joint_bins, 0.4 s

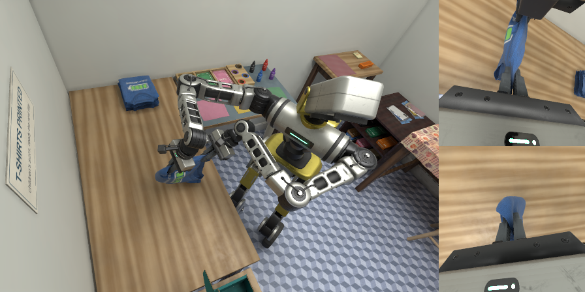R joints 98 54 -89 105 -105 101 69, 480 -302 206, 22 -30 -93, -38 -90 20, 8. L joints 82 -19 -81 92 -136 88 88, 356 -249 203, 53 -39 -75, -38 -90 21, 7. Torso joints 384. Base. Camera 844 75 1028, -55 -30 -78, -63 77 15

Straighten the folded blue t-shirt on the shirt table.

125 118 121 124 120 134 131 10 118 138 125 138 120 116 137 15 128 128 128 128
